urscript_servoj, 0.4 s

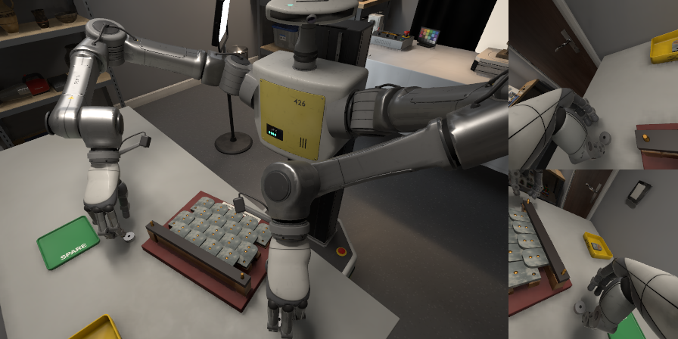R joints 103 66 -100 99 -80 39 -164, 631 -132 64, 0 0 -100, 80 60 0, 38, tips 14 24 134, 26 78 136, 7 78 135, -11 43 71. L joints 121 73 -125 137 65 -73 127, 566 276 60, 0 -1 -100, -80 -60 1, 39, tips 14 -23 134, 26 -78 135, 6 -79 135, -11 -44 71. Torso joints 556. Base. Camera 772 408 589, -58 -50 -64, -63 78 -4
servoj([1.8011, 1.1519, -1.7499, 1.7284, -1.4009, 0.6837, -2.8554]) # right
rq_move(161) # right
set_thumb([0.014, 0.024, 0.134]) # right
set_index([0.026, 0.078, 0.136]) # right
set_middle([0.007, 0.078, 0.135]) # right
set_ring([-0.011, 0.043, 0.071]) # right
servoj([2.1156, 1.2706, -2.1807, 2.3998, 1.1319, -1.2794, 2.2119]) # left
rq_move(160) # left
set_thumb([0.014, -0.023, 0.134]) # left
set_index([0.026, -0.078, 0.135]) # left
set_middle([0.006, -0.079, 0.135]) # left
set_ring([-0.011, -0.044, 0.071]) # left
set_torso([0.556])
set_base([0.000, 0.000, 0.0000])

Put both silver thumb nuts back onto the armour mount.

servoj([1.7881, 1.1379, -1.7897, 1.7416, -1.4452, 0.6307, -2.8169]) # right
rq_move(160) # right
set_thumb([0.014, 0.023, 0.134]) # right
servoj([2.0576, 1.2539, -2.1934, 2.4114, 1.0559, -1.2752, 2.2700]) # left
set_index([0.025, -0.077, 0.135]) # left
set_ring([-0.011, -0.044, 0.070]) # left
set_torso([0.555])
set_base([0.000, 0.000, -0.0001])
